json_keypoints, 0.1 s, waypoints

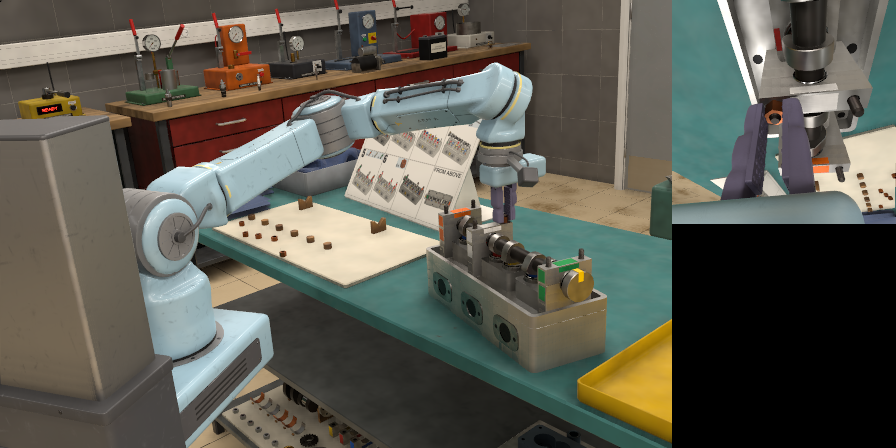R 406 -432 165, 0 0 -100, -75 66 0, 12. Base. Camera -688 -627 535, 87 39 -32, 38 -92 -9
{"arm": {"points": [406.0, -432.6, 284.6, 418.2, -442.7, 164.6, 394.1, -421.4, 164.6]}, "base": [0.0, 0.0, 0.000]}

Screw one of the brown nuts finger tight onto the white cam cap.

{"arm": {"points": [406.7, -432.6, 285.6, 423.5, -446.4, 165.6, 390.7, -418.1, 165.5]}}
